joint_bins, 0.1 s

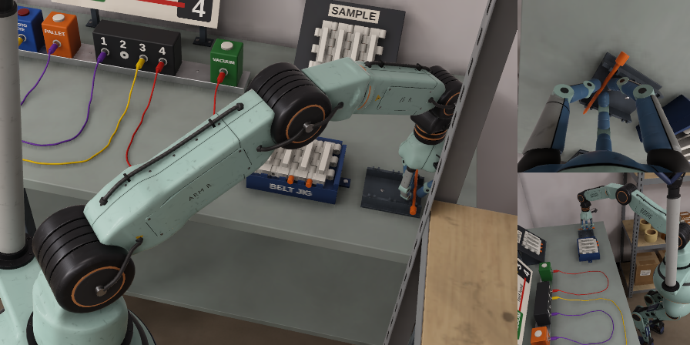R joints -1 51 53 0 67 -136, 644 6 34, 1 0 -100, -73 68 -1, 13, tips 0 -14 147, 13 8 147, -13 7 147. Torso joints 237. Base. Camera -173 -670 1054, 39 60 -70, 86 -51 4

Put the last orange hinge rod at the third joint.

128 128 128 128 128 128 0 128 128 128 128 128 128 128 128 128 128 128 128 128
